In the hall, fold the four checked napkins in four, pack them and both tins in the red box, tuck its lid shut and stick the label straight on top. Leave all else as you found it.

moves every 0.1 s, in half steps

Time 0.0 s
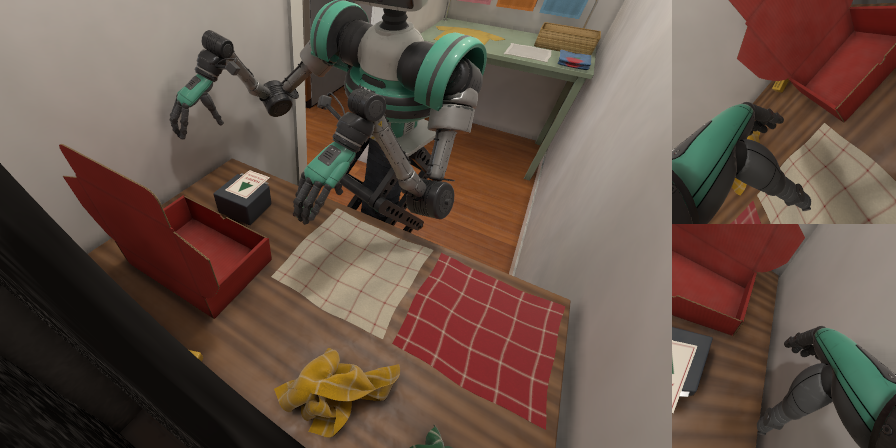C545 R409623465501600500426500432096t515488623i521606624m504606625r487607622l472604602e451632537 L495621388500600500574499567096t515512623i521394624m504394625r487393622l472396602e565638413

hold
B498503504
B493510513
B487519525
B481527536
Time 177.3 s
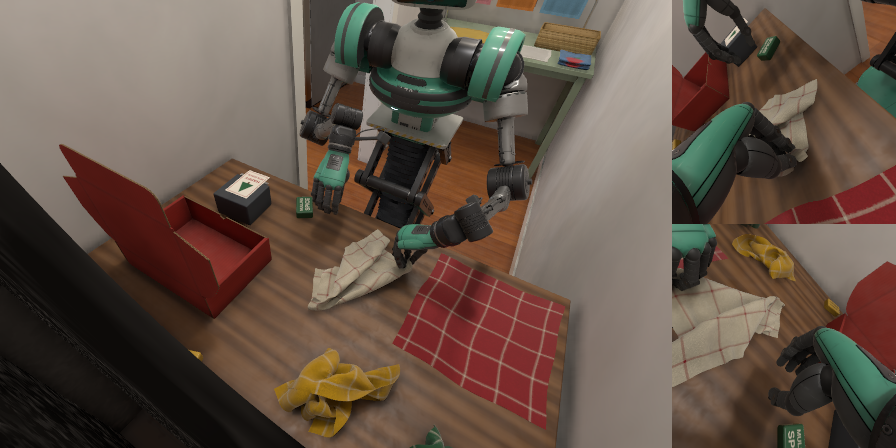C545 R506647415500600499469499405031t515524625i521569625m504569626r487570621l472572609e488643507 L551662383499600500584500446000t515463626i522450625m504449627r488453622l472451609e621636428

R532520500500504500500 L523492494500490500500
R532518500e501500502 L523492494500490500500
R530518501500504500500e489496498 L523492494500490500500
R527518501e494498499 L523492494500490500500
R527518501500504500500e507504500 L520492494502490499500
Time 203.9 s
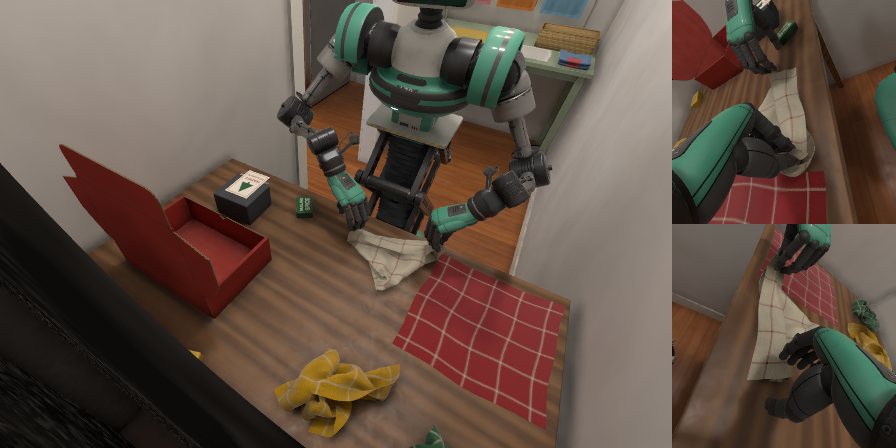C545 R518660417500600500572500431054t515512624i521581626m504581626r487582622l472584610e471633508 L570658396500600500598500482000t514462625i522450625m504449627r488453622l472451609e644639446

R550528492499474498500 L492504503
R548526492499476498500 L492502503
R530520494 L495502503
R511516498500496500500 L497502502
R501516502 L495502503
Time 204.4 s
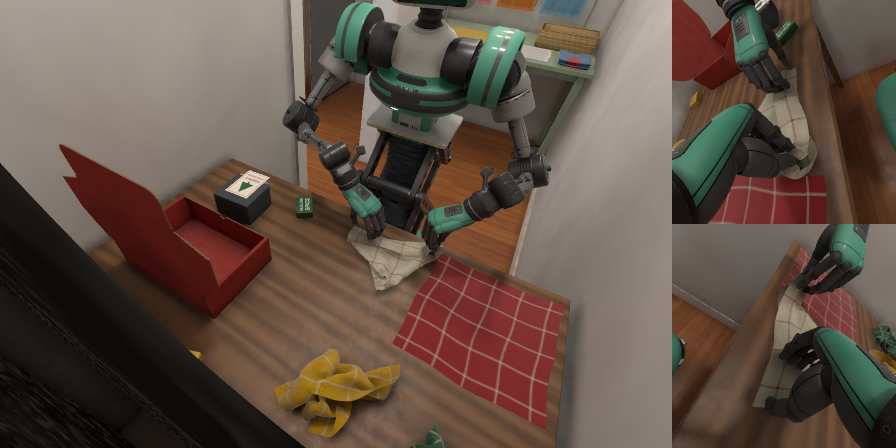C545 R527667415500600500582500443054t515512624i521581626m504581626r487582622l472584610e476634503 L569660396500600500598500482000t514462625i522450625m504449627r488453622l472451609e644640447

R499514503 L495502503
R500514500 L497502502
R500514500 L497502502
R500516500 L497502502
R500514500 L497502502
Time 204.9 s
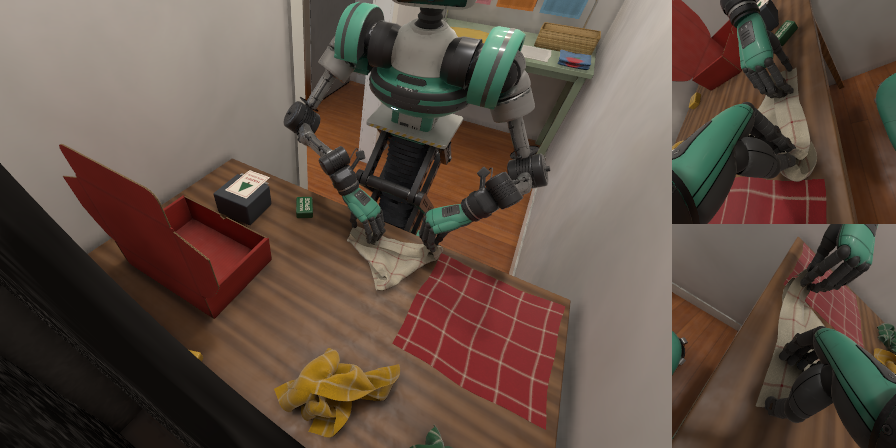C545 R527671415500600500582499443054t515512624i521581626m504581626r487582622l472584610e476635504 L568660397500600500598500482000t514462625i522450625m504449627r488453622l472451609e643640447

R500508500
hold
hold
Rt500506500i500495500m500495500r500495500l500496500
hold
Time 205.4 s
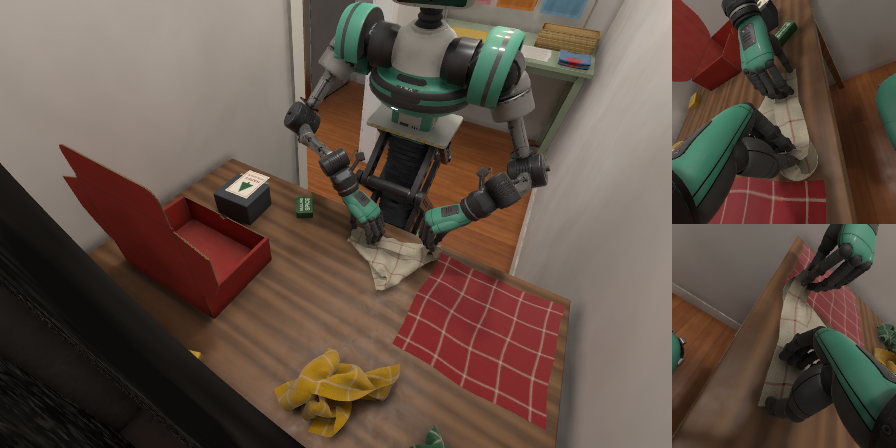C545 R527671415501600499582499443052t515513624i521580626m504580625r488580622l472582610e477635504 L568660397500600500598500482000t514462625i522450625m504449627r488453622l472451609e643640447

Ri500495500m500495500r500495500
Rt500504500i500494499m500495500r500495500l500497500
Rt500504500i500494499m500495500r500495500l500497500
Ri500495500m500495500r500494500l500496500
Rt500504500i500496500m500496500r500494500l500497500
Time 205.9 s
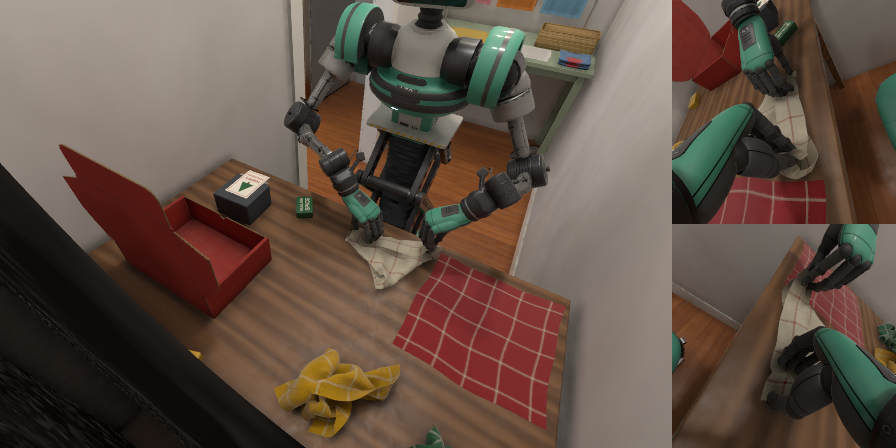C545 R527671415500600499582499443038t515519624i521571625m504572625r488572622l472577610e477635504 L568660397500600500598500482000t514462625i522450625m504449627r488453622l472451609e643640447

Rt500504500i500496500m500496500r500494500l500496500
Rt500504500i500495500m500496500r500494500l500496500
Rt500504500m500496500r500494500l500496500
Rt500505500i500496500m500496500r500494500l501495500
Rt500505500i500495500m500496500r500494500l501495500
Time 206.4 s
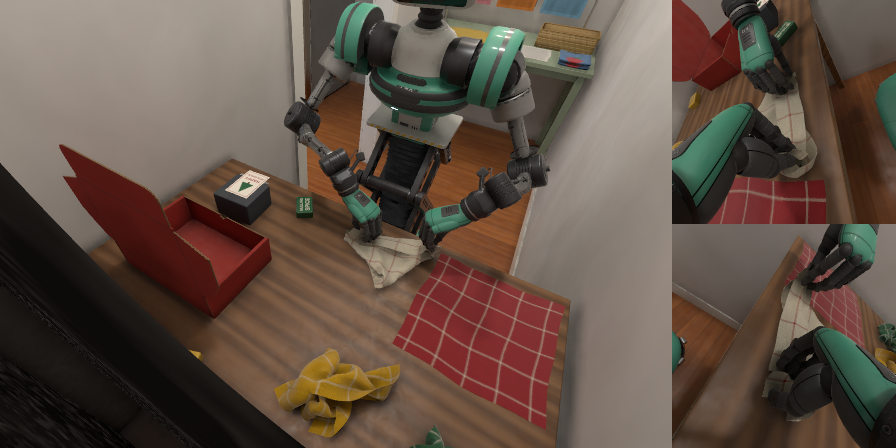C545 R527671415500600499582499443028t515523624i521565625m504566625r488562622l472570610e477635504 L568660397500600500598500482000t514462625i522450625m504449627r488453622l472451609e643640447

Rt500505500m500496500r500494500l500495500
Rt500505500i500495500m500496500r500494500l500495500
Rt500505500i500495500m500496500r500494500l500494500
Rt500506500i500495500m500496500r500494499l500494500
Rt500506500i500494500m500496501r500494499l500494500
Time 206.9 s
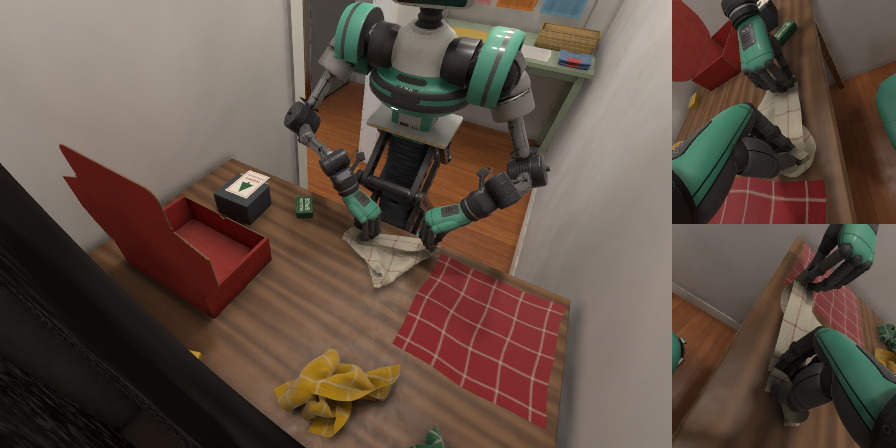C545 R527671415501600499582499443015t515530625i521559626m504560625r487553622l472561610e477635504 L568660397500600500598500482000t514462625i522450625m504449627r488453622l472451609e643640447

Rt500506500i500494500m500496501r500494500l500494500
Rt500506500i500493499m500495500r500496500l500494500
Rt500506500i500491499m500494500l500494499
Rt500506500m500494500l500494499
Rt500507499i500498499m500494499
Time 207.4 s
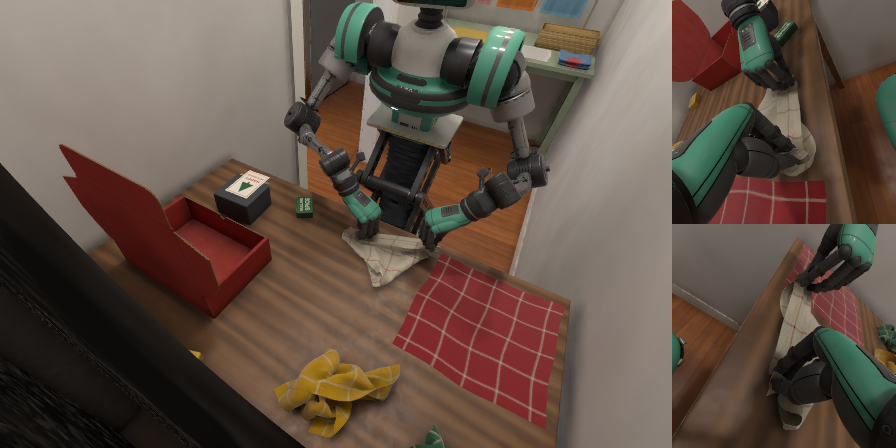C545 R527671415501600499582499443001t514537625i521552626m504553626r487547622l472551609e477635504 L567660397500600500598500482000t514462625i522450626m504449627r488453622l472451609e643640447

Ri500497499m500498499
Rt501509497i499494498m500497498
Rt501513496i499491497m500496498
R497500502t502514495i499491497m500495498 L500498500
R496490501i499491497 L499494498
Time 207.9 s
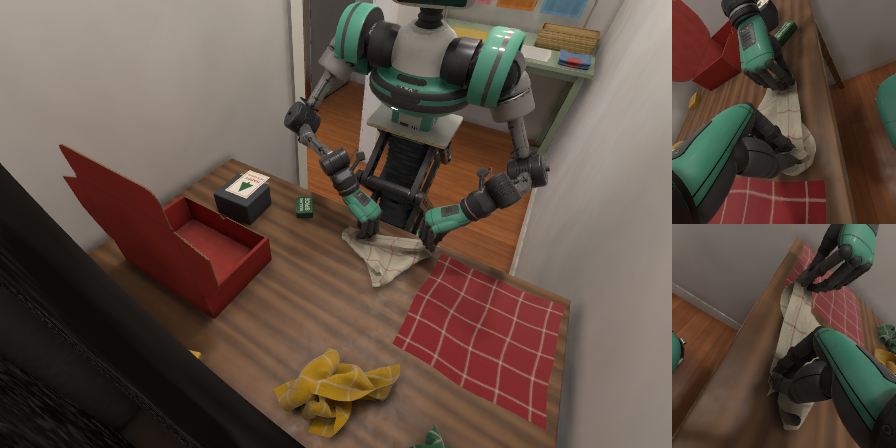C545 R527671415500600499582499443000t514538625i521553626m504554626r487547622l472549609e476635504 L568660397500600500598500482000t514462625i522450625m504449627r488453622l472451609e643640447

R496482501 L499490498
R497476499 L499490498
R498476501 L499490498
R497474499 L499490498
R497474499 L499490498
